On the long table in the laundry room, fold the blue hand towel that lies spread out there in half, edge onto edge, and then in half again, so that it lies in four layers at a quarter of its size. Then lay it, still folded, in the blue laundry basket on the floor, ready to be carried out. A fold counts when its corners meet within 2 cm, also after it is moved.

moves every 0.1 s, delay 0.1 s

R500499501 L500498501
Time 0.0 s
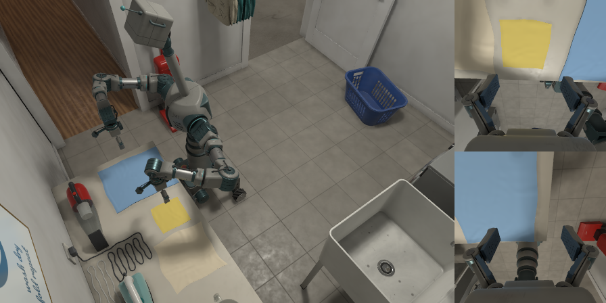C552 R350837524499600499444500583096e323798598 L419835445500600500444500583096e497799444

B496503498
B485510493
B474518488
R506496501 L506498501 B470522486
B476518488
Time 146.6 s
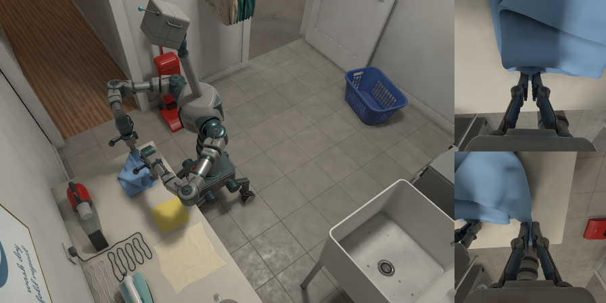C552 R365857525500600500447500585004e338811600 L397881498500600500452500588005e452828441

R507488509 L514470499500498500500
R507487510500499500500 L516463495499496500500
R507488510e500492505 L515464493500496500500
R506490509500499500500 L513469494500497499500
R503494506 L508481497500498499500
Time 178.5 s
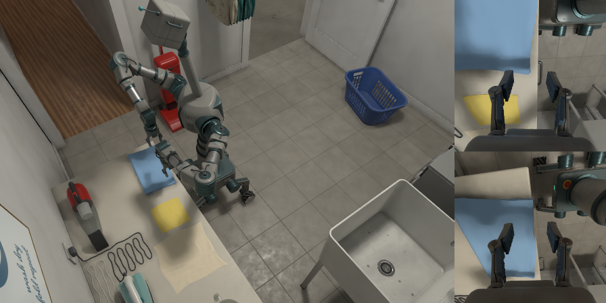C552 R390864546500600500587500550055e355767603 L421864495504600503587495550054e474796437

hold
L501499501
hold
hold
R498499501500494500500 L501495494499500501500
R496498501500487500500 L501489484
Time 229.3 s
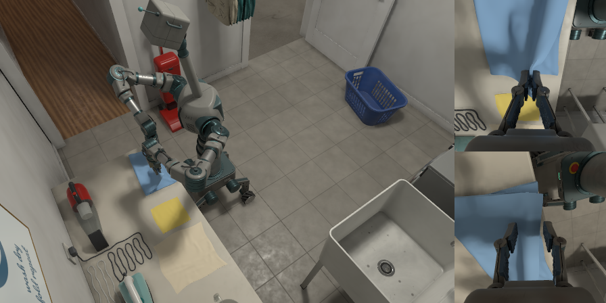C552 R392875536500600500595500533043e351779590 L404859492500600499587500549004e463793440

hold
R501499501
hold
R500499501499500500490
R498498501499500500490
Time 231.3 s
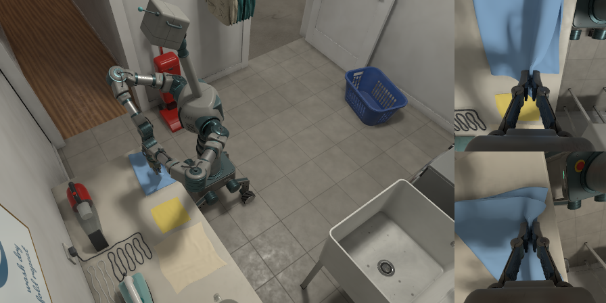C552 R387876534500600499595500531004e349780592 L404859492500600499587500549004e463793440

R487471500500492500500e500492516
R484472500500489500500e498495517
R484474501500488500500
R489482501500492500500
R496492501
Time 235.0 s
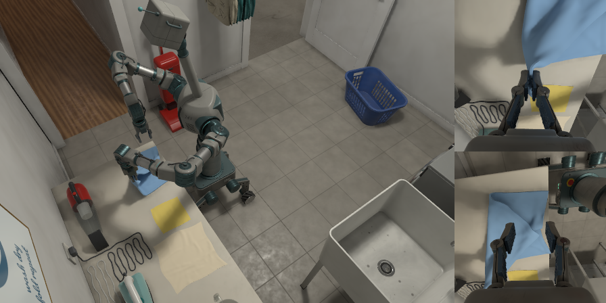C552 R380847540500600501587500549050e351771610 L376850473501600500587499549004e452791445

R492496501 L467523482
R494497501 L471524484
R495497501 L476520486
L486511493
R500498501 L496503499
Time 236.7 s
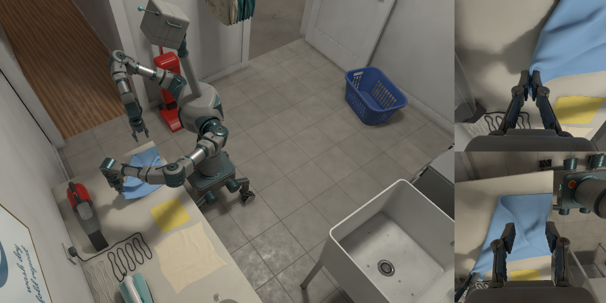C552 R376846540500600500585500552047e350772613 L359863463500600500587500549004e438801450

R502505505500482500479 L492524495e490513505
R502504505500482500500 L493522496e490514505
R503504506500482500506 L495518496499500501518e491513504
R503506506500481500500 L496511497e493509504
R502505505500481500504 L496503497500500501535
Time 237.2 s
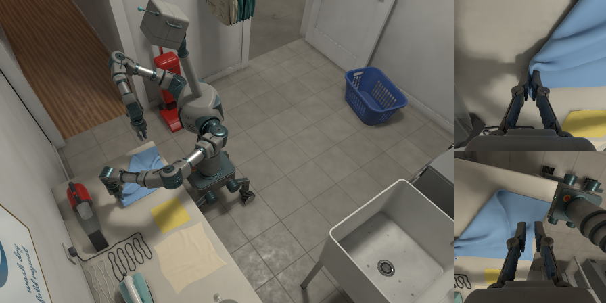C552 R377849543500600500565500576017e348775614 L355876460500600500587500549006e434807451

R503505505500482500500 L493499496
R503506505500482500504 L490498495500500500513
R502505505499482500500 L490490495
R502505505499482500505 L494481497500499500496
R503505505500482500500 L503469501500494500500
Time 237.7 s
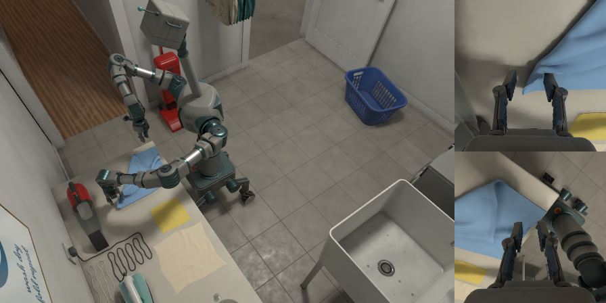C552 R378853545500600500535500594025e345779615 L351876458500600500587500549046e430809454

R503505503500482500504 L511462505499490500495e508480498
R503505503500482500500 L520462509500487500500e516477493
R504505504500482500503e497507499 L525466513500485500500e518479490
R504505504500481500500e497507500 L523478513500483500500e516487492
R504507503500481500500e497507498 L518489511501481500500e511492495
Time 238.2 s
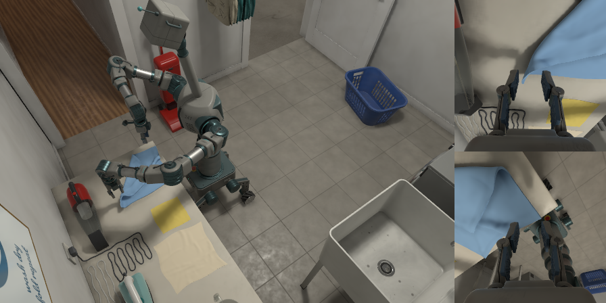C552 R379856547500600500502500600038e344783615 L357859461500600499576501564038e437798451

R505511502500482499500e496510496 L518497512501481499500
R507514502500482500500 L521498513501481499500
R509515501500482500500 L523499515500481500500
R510515500500482500500 L524499515500481500500
R509513499500484500500 L524499516501481500500
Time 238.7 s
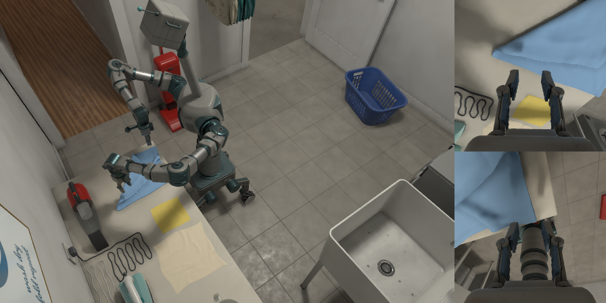C552 R382863548500600500468500595038e342788613 L367857467499600499550501587038e445794447

R507510499499487500500 L524500516501481500500
R504505500499493500500 L524499515501481500500e510495497
R502501501 L524499515501481499500e512493497
R501499500500500500500 L524499516501482499500
L524499516500482499500
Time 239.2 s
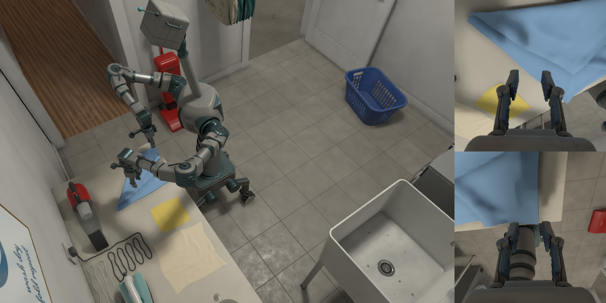C552 R385868547500600500450500587038e341791610 L380857475499600500516501599038e453791444

L523499516500481500500
L523499516501481500500
L523499515501481500500
L522500514500481499500e508494499
L519501513500481499500e505495500
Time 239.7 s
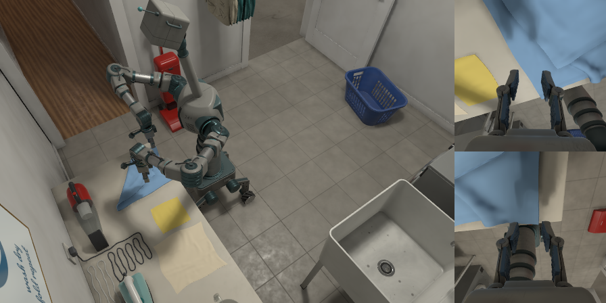C552 R385868547500600500450500587038e341791610 L392858483499600500481500598038e460789442

L518502514501481500500e505496500
L523507518501481500500
L528512523501481500500
L528516524500481500500
L525517522500482499500
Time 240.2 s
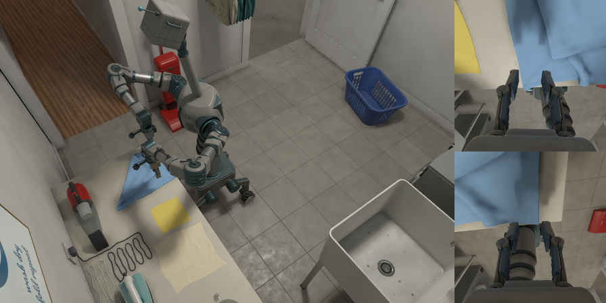C552 R385868547500600500450500587038e341791610 L404861492499600500449500586038e464787442

L521516519501484499500e494500502
L517512516501486500500e494501502
L510506509e496502501
L504501504500498500500
hold
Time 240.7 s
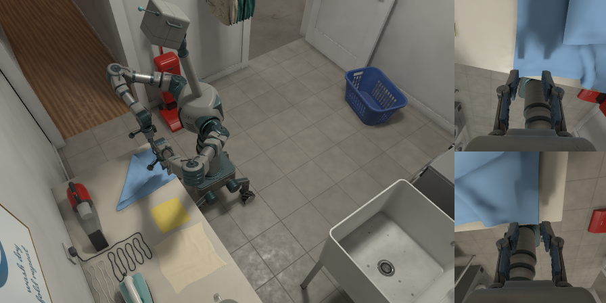C552 R385868547500600500450500587038e341791610 L414869501499600500428500570038e461787443

hold
R500500501500500500497 L501499500500500500497
R500505502500499500500 L504505498500503500500
R500512502 L508512497500507500500
R500517503 L510517496500508500500
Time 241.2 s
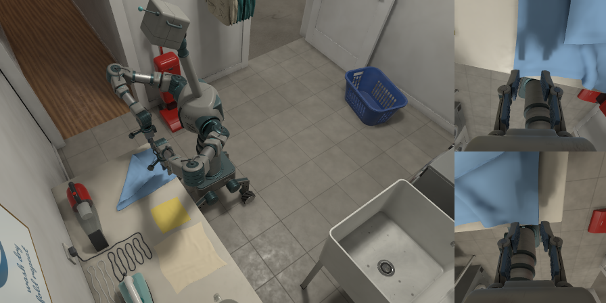C552 R385869547500600500450500587035e341792610 L415870500500600500429500571035e462788442

R500519502 L509519496500508500500
R500518502500499500500 L507518497500506500500
R500515502 L505515499
R501509501 L502508500500501500500
R501503501 L501503500
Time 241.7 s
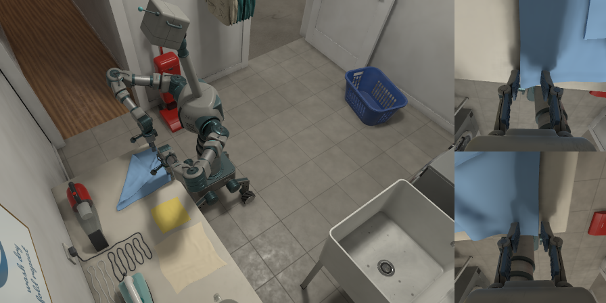C552 R384879548500600500449500586035e339798608 L418880498500600500438500578035e463794440

R501501501 L501501501
L501501501
hold
R500501501500500500495 L501501501500500499495
R501501499 L499501502
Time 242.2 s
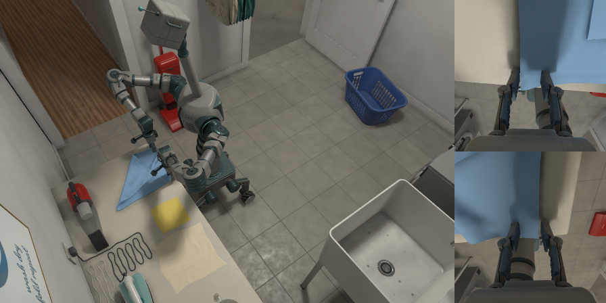C552 R384880548500600500449500586035e339799607 L419881498500600501438499579035e463795440

R502500497500500500490 L498500504500500500490
R503501496 L498501504499500500490
R503501497501500501490 L498501504499500499490
R503501496501500501490 L498501505500500499490
R503500496501500500492 L497501505500500500493
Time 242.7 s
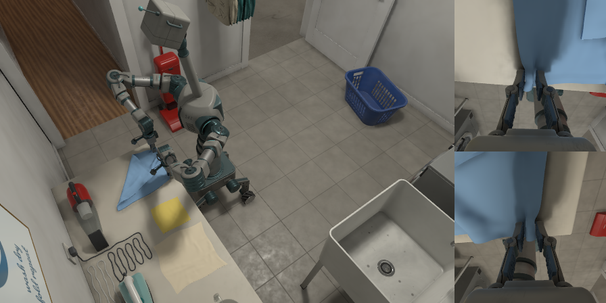C552 R385880546500600499449501586015e339799605 L417881500500600500438500579015e460795440

R503501496500500500494 L497500505500500500495
R503501496 L497500505
hold
hold
hold
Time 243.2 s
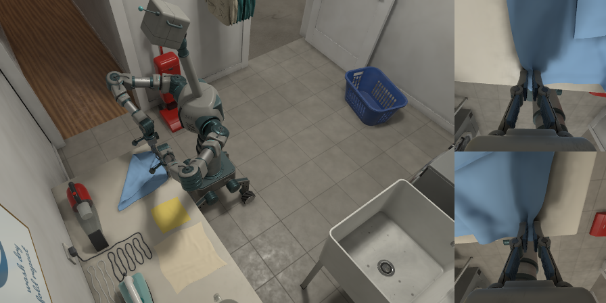C552 R386880544500600500449500586007e340799602 L416881502500600501438500579006e458795441

R500488499 L499488499499501500500
R498474498 L498474497499502500500
R495463497500499500500 L497463495500503500500
R493459496 L495458492500504500490
R491458494500499500500e505480510 L493458489e517483502
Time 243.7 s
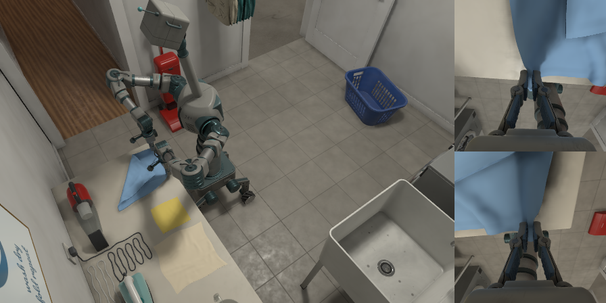C552 R385871543500600500448500586007e340795605 L415872500500600500441500580006e462790441

R489459492e506481509 L492459488500502500500e515483503
R487459492500499500500e505484507 L491459487500502500500
R487459492e505486505 L491459487499502500500
R487459492e505487504 L490460487499502499500
R487460492e505488502 L489460487
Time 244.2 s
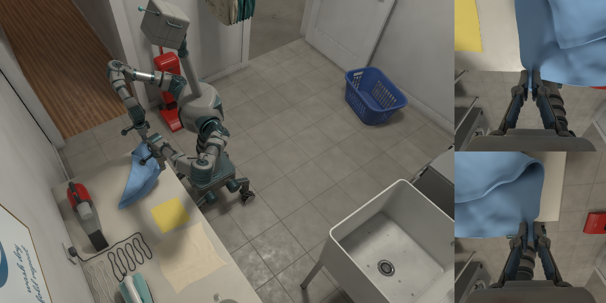C552 R379850539500600500447500585007e343785610 L411850493500600500444500583004e471782443

R486460492e506488500 L489460487500501500500
R486459491500499500500e506488498 L489460488499501500500
R486460491e506489496 L488460489
R486461492e507488494 L487460490
R486461492 L487461490
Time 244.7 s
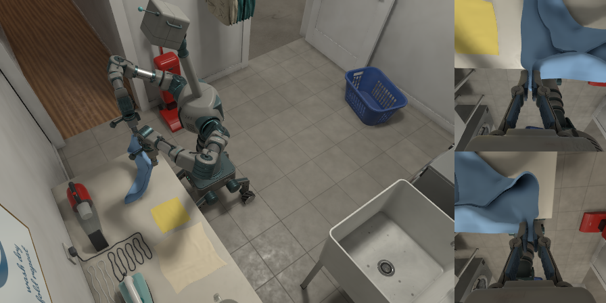C552 R372828534501600500446500584007e347777610 L404829486500600500446500584004e473776445

R486460491 L486460490
R485461491 L486460491
R485461491 L486460491
R484462491e510488486 L485461490e487487512
R482463490e512487484 L483463489e484487514
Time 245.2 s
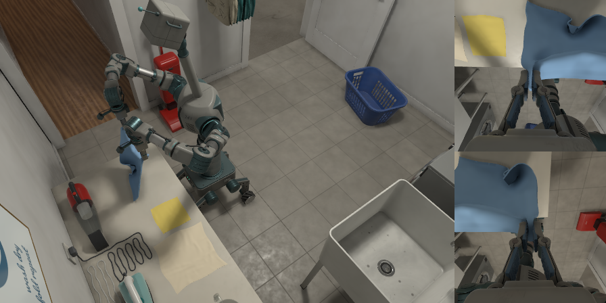C552 R364807529501600500446500584007e351772605 L397808480501600500446500584004e469770450

R479465487e516484481 L480466487e480490514
R476469485e517486477 L476469484e476493515
R472474483e518488473 L472473482e472494516
R470478481e518494467 L471478481e468497517
R472482483e515500465 L472483483e469499517
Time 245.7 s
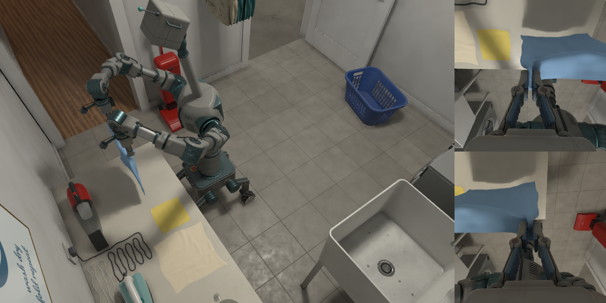C552 R351790521501600500446500584007e359764595 L385791472501600501446500584004e458764458

R477487486 L477487486e472501516
R486492492 L487492492e482501511
L496497498
hold
hold
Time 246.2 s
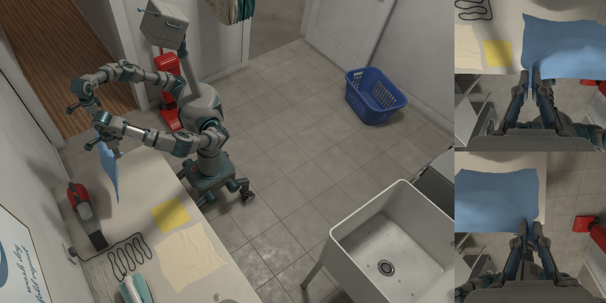C552 R341784514501600500446500584007e365764583 L375785465501600500446500584004e448764464

hold
hold
L500500502
R501500503
L500499502
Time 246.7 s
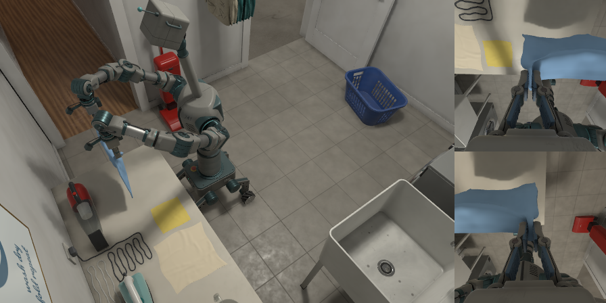C552 R341784514500600500446500584007e365764583 L375786465500600500446500584004e448764464

hold
hold
hold
hold
hold
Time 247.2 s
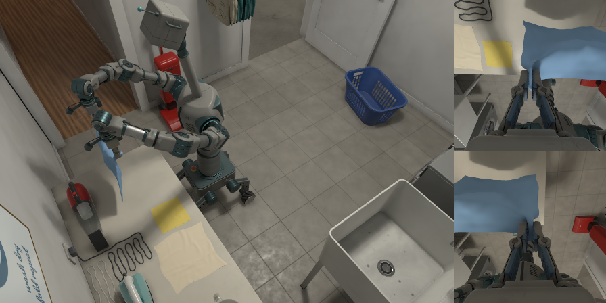C552 R341785514500600500446500584007e365764584 L375786465500600500446500584004e448764464

hold
hold
hold
hold
hold
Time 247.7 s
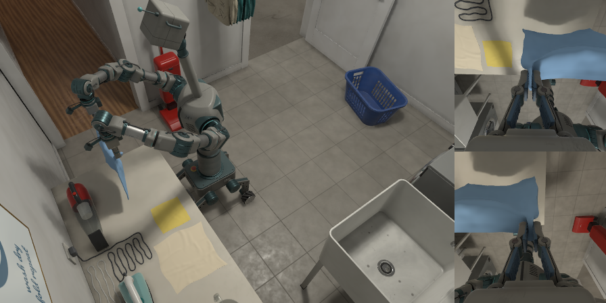C552 R341785514500600500446500584007e365764584 L375786465500600500446500584004e448764464

hold
hold
hold
hold
hold
